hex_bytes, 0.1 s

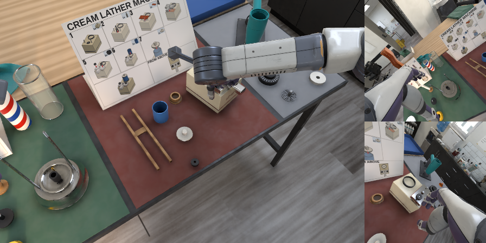R 98 625 513, 0 100 0, 52 0 86, 36, tips 15 21 125, 24 73 125, 6 72 126, -10 40 66, -22 39 59. L -310 385 202, 0 100 0, 54 0 -84, 96, tips 15 12 123, 21 -106 124, 4 -106 125, -13 -107 122, -28 -104 102. Camera 794, 0 84 54, 100 0 0

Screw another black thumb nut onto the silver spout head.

7EA78181D8037FF7219B6800800800800800800800800800800800800800800800800800800800800800000800800800800800800800800800800800800800800800
